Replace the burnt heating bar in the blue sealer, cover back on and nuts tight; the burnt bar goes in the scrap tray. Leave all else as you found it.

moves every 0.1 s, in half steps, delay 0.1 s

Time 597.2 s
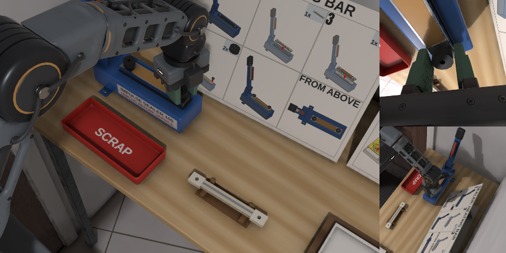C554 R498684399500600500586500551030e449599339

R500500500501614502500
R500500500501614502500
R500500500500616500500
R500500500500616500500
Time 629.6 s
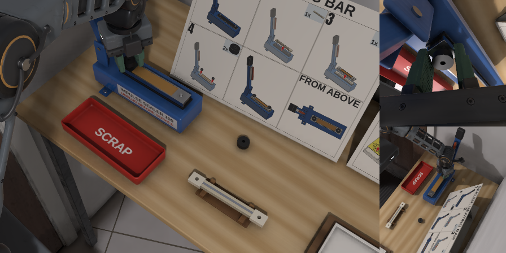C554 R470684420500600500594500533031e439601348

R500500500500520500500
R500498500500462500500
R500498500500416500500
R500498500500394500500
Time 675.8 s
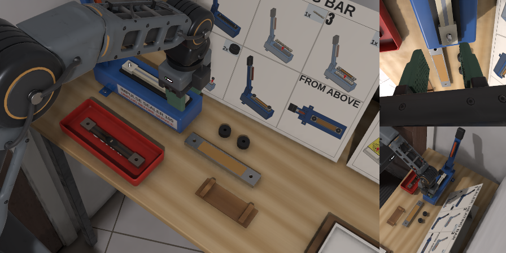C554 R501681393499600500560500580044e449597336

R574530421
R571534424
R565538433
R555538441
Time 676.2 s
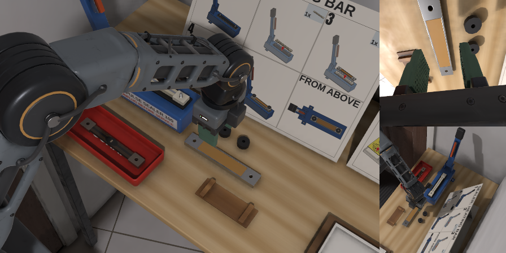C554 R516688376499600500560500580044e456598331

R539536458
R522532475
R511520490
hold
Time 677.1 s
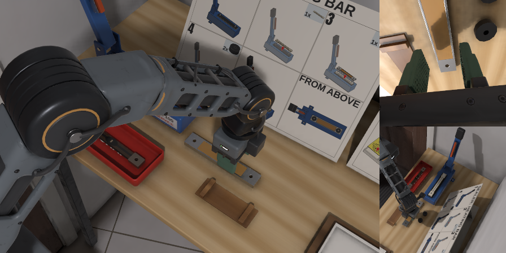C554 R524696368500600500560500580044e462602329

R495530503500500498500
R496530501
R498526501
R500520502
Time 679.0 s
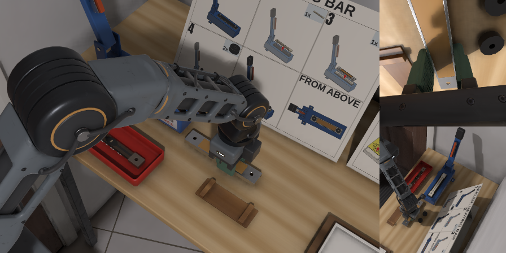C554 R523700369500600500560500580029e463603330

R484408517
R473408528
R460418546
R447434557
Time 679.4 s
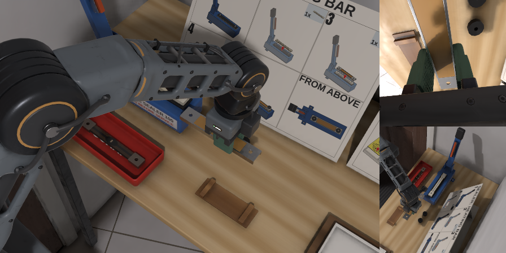C554 R520682372501600500560499580029e456597327

R436456569500498502500
R431476574
R428496577
R428510577
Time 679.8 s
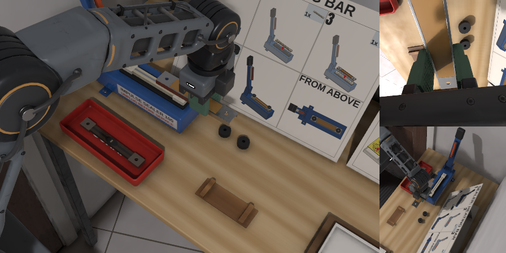C554 R507672386500600500560500580029e449595330

R431524574
R436532569
R450538554
R464538539
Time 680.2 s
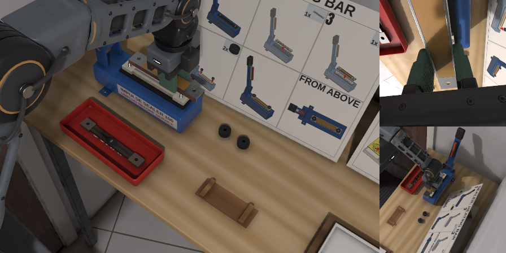C554 R493676402500600500560500580029e445597337

R483532521
R494522507
R500512500
R500508498
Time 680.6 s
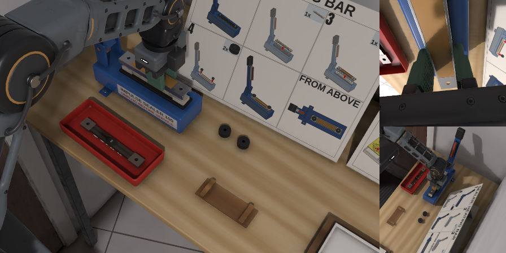C554 R488683407500600500560500580029e445599342

hold
hold
hold
hold
R500504500
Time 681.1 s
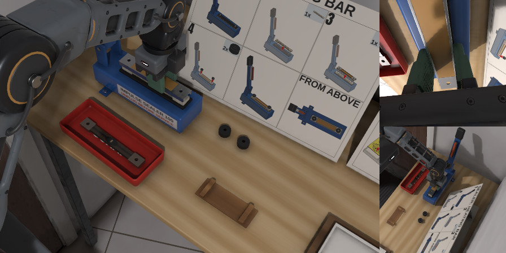C554 R488684407500600500560500580029e445599342

R500508500
R500510500
R500510500
R500510500
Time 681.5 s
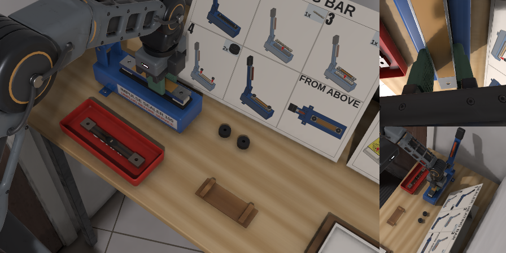C554 R488685407500600500560500580029e446600342

R500510500
R500508500
R500508500
hold
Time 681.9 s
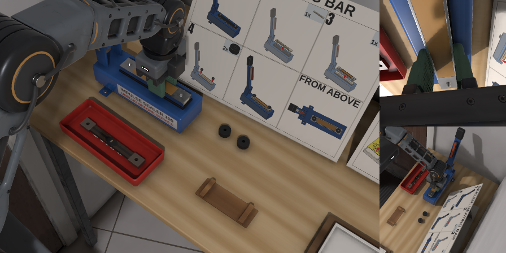C554 R488687407500600500560500580029e446600343

hold
R500500500
hold
hold
hold
R500500500500500500515
R500500500500500500514
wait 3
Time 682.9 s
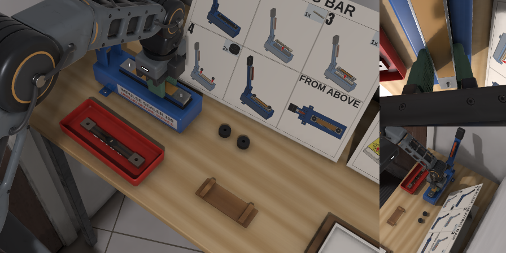C554 R488687407500600500560500580029e446600343

hold
hold
hold
R500484500
R505468497500500500495
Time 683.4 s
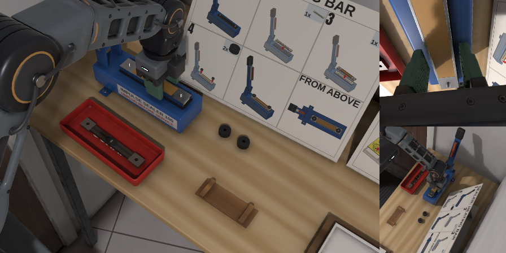C554 R488687407500600500560500580043e446600343

R528462484
R554468470
R578482459500502500506
R590496451
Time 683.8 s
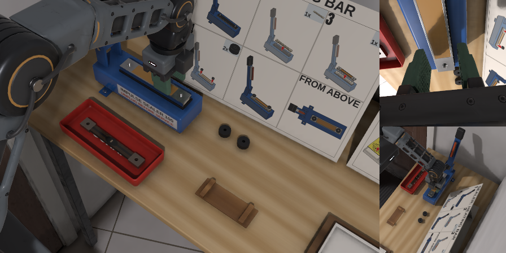C554 R493681404500600500560500580038e447599340

R594516448
R592530452
R575546460
R556556470
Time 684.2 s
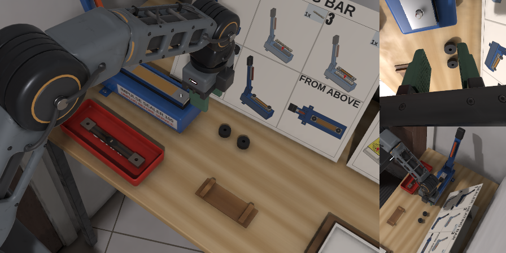C554 R513683394500600500560500580038e456602338

R533552481
R516542492
R504524499
R500508500
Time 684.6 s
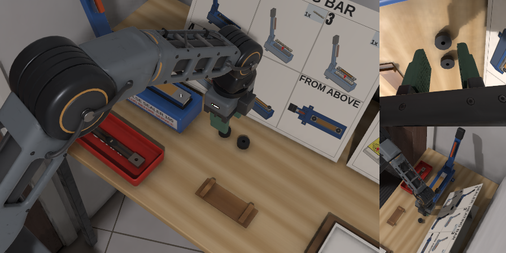C554 R521693389500600500560500580038e462607339

hold
hold
R500514500
R500528500
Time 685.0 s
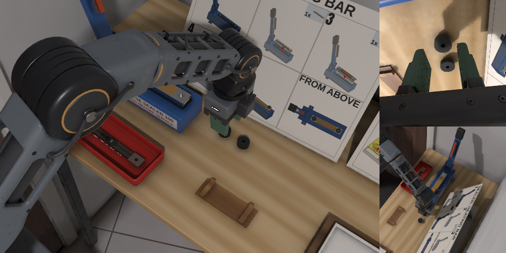C554 R521694389500600500560500580038e463608339

R500536500
R500532500
R500526500
R500522500
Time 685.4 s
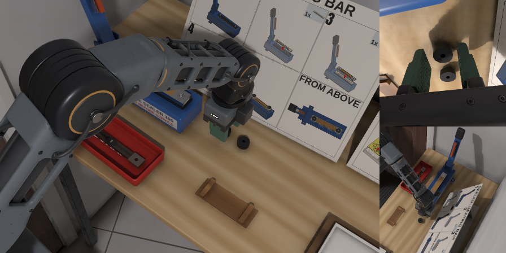C554 R521701389500600500560500580038e464610340

hold
hold
hold
R500500500500500500479
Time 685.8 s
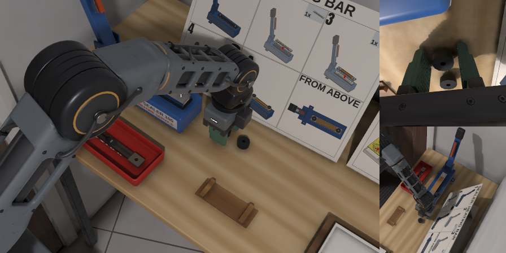C554 R521704389500600500560500580038e465611341

hold
hold
hold
hold
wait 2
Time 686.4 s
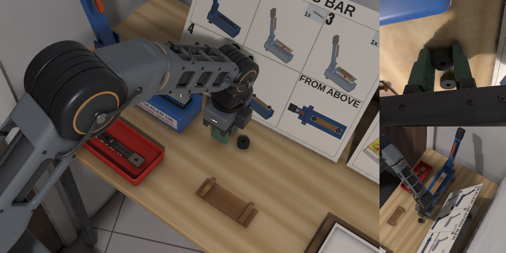C554 R521704389500600500560500580023e465611341

hold
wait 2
R500482500
R498462500500498500500
R491440504500490500500
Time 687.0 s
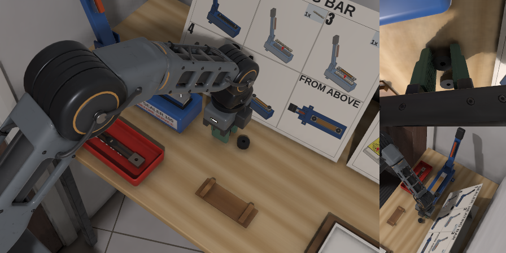C554 R521703389500600500560500580023e465611341

R479428511500482502500
R459426527500472500500
R440432537500466500500
R425444546500464500500
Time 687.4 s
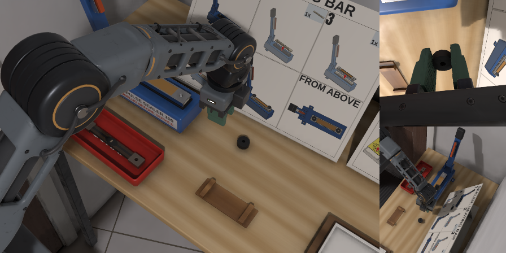C554 R516688392500600500550500587023e459605339

R419456549500464502500
R414468551500464502500
R413476553500464500500
R411482555500464500500
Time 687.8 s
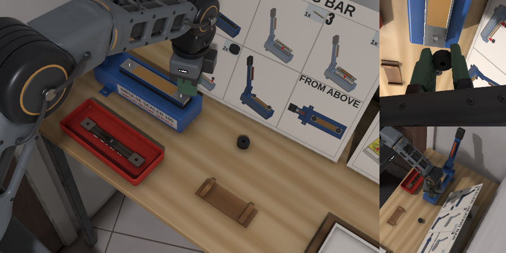C554 R500679402500600500525500597023e450600340

R411488555500462502500
R411494553500462502500
R416502552502466500500
R430512543502474500500
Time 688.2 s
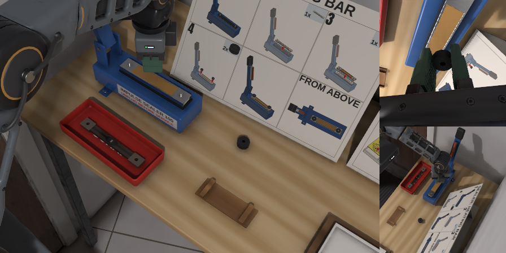C554 R481676413500600499498501600023e442599343

R449520531500484500500
R474522516500492500500
R490518506
R500512500
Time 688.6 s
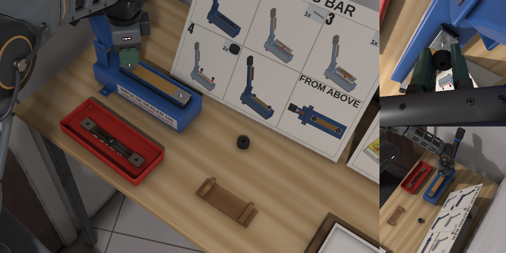C554 R470679420500600500484500599023e438600347

R500508500
R500506500
hold
hold
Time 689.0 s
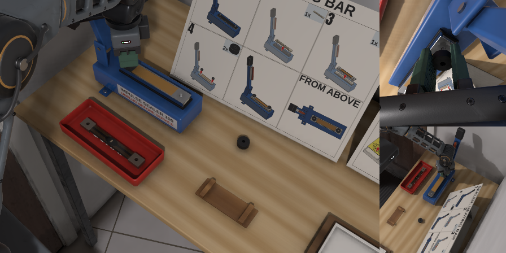C554 R469681421500600500484500599023e439601348

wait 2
R502504500
R502508500
R500510500
R500508500
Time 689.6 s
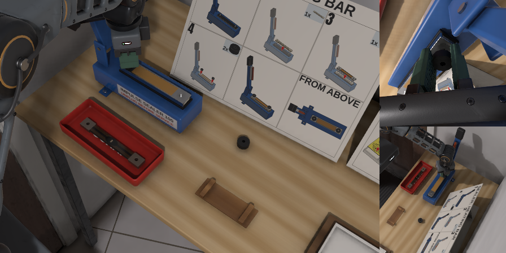C554 R470682421500600500484500599023e439601348

R500508500
R500506500
hold
hold
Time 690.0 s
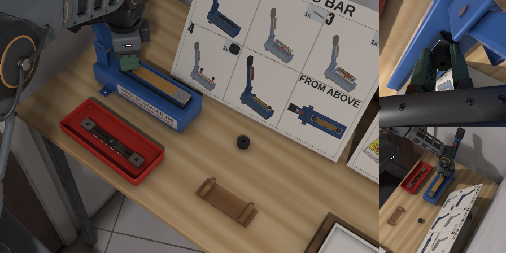C554 R470684421500600500484500599023e439601348

R500502498500544500506
R500502498500588502500
R500502498500610502500
R500502498500610500500
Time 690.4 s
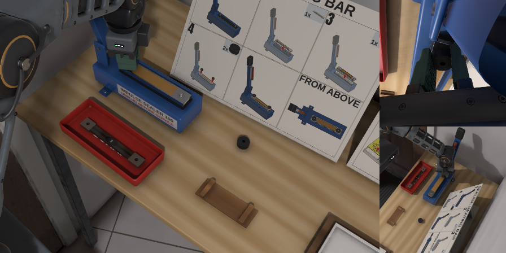C554 R470684421500600500524500597022e439601348

R500502498500610500500
R500502500500610502500
R500502500500610502500
R500502500500604502514
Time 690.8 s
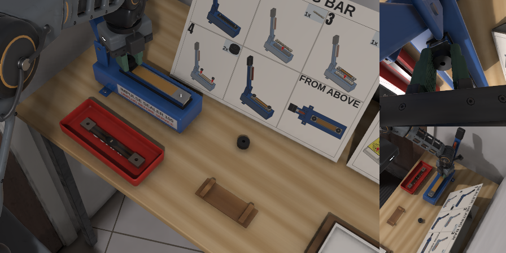C554 R470684421500600500587500550023e439601348

R500502500500568500508
R500500500500520500500
R500500500500462500500
R500500500500416500500
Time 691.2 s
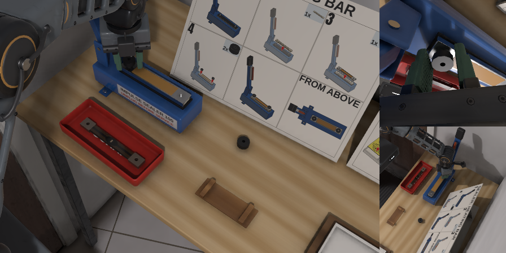C554 R469684421500600500599500516031e439602348

R500498500500394500500
R500498500500390500500
R500498500500390500500
R500500500500390500500
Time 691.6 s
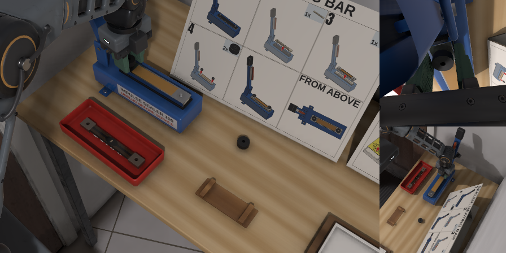C554 R470684421500600500561500579031e439602348

R500500500500390498500
R500500500500396498488
R500498500500432500500
R500500500500480500500
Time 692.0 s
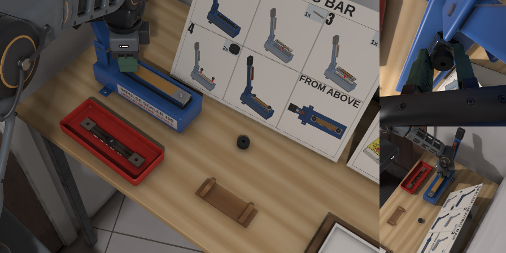C554 R469684421500600500490500599031e439601348

R500500498500538500500
R500500498500584500500
R500500498500606500500
R500500498500610500500
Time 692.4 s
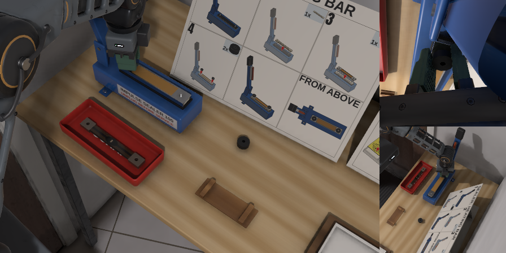C554 R469684421500600500524500597024e439601348

R500500498501612502500
R500502498501612502500
R500502498500610500500
R500502498500604500514
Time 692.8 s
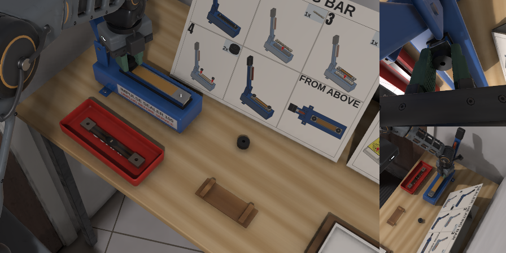C554 R470684421500600501587500550024e439601348

R500502498500568500507
R500500498500522500500
R500500498498462500500
R500500500500416500500
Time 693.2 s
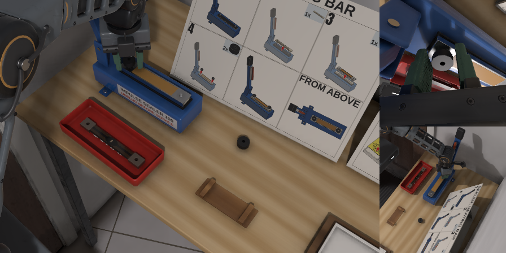C554 R470684420500600500599500516036e439601348

R500500502500394500500
R500500500500390500500
R500500500500390500500
R500500500500390500500
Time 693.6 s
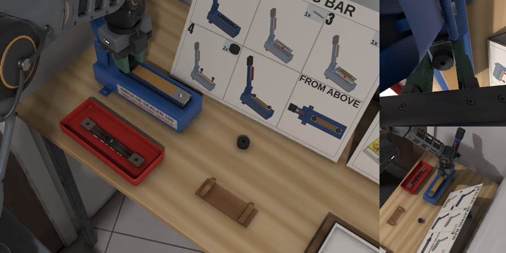C554 R470684420500600500561500579031e439601348

R500500500500390498500
R500500500500396498488
R500500500500432500500
R500500500500480500500
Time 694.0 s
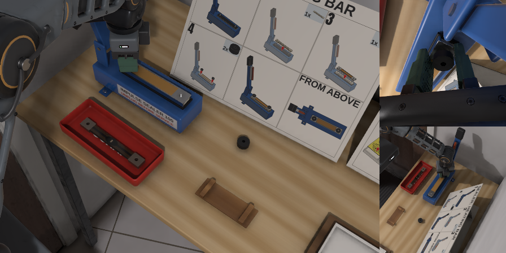C554 R470684421500600500490500599031e439601348

R500500500500538500500
R500498500500584500500
R500500498500606500500
R500500498500610500500
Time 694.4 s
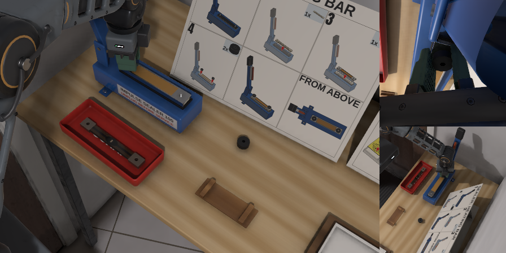C554 R470684421500600500525500597024e439601348

R500500498500610502494
R500500498500610502500
R500500500500610502500
R500500500500604500500
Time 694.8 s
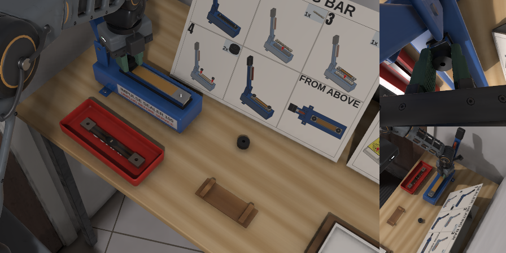C554 R470684421500600500587500550024e439601348

R500500500500566500500
hold
R500500498500504500500
hold
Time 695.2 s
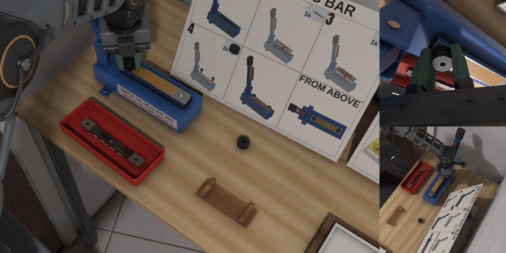C554 R470684421500600500599500512024e439601348

hold
R500500498500502502515
R500500498500496502507
R500500498500458500500
R500498500500416500500
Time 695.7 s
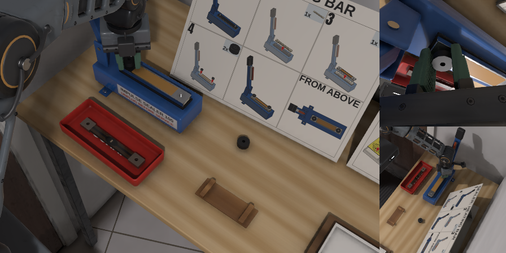C554 R470684421500600500599500513026e439602348

R500498502500394500500
R500500500500390500500
R500500500500390498500
R500500500500390498500
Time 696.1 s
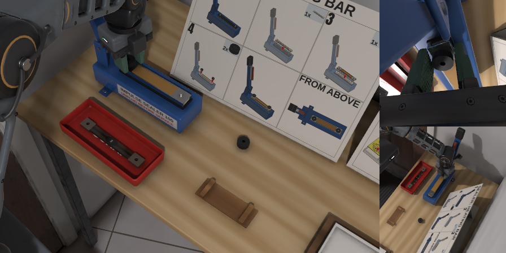C554 R470684421500600500568500573031e439602348

R500500500500390500500
R500500500500398500488
R500500500500432500500
R500500500500478500500
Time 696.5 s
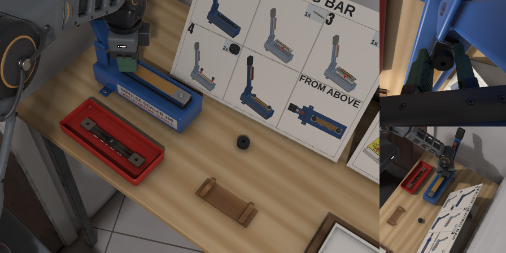C554 R470684421500600500497500600031e439602348

R500500500500538500500
R500500498500584500500
R500500498500606500500
R500500498500610500494
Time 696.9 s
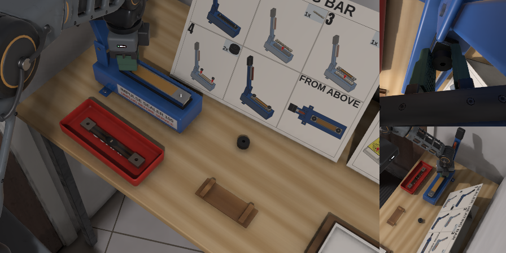C554 R469684421500600500515500599024e439601348

R500500498500610500500
R500500498500610500500
R500500498500610502500
R500500498501604502514
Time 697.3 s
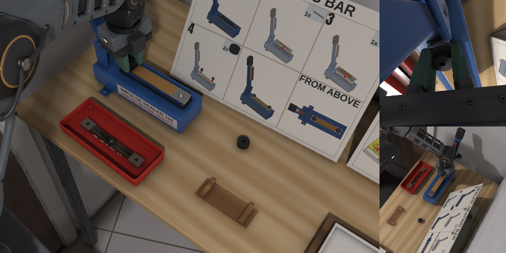C554 R469684421500600500581500558024e439602348

R500500498500568500507
R500500498500522500500
R500500498500462500500
R500498500500416500500
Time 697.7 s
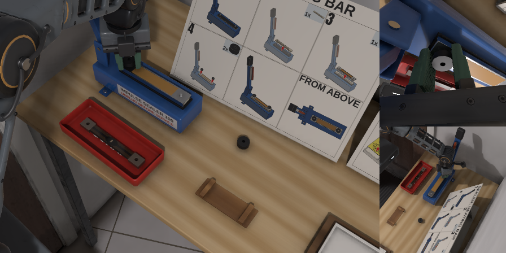C554 R470684421500600500599500513030e439601348

R500500500500394500500
R500500500500390500500
R500500500500390500500
R500500500500390498504
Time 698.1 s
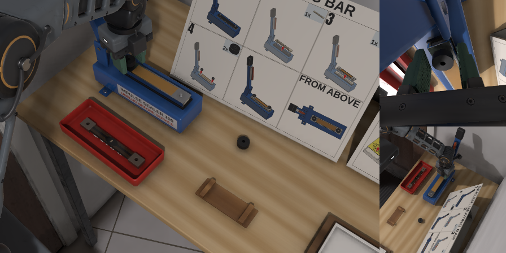C554 R470684420499600500568500573037e439601348

R500500500500390498500
R500500500500398498488
R500500500500434500500
R500500500500478500500
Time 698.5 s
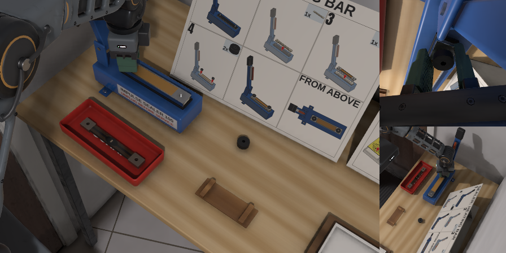C554 R470684421500600500497500600031e439601348

R500500500500538500500
R500500498500584500500
R500500498500606500500
R500500498500610502500
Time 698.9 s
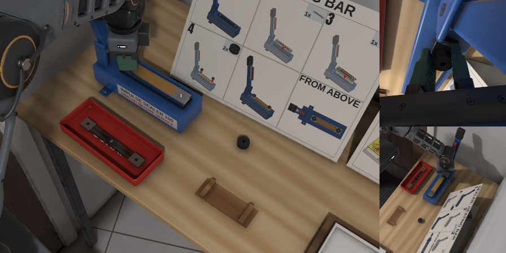C554 R470684421500600500515500599024e439601348

R500500498500610502500
R500500498500610502500
R500500500500610502500
R500500500500604502500
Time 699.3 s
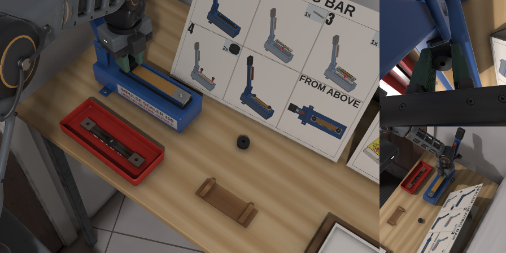C554 R470684421500600500581500558024e439601348

R500500500500566500500
hold
R500500498500504500500
hold
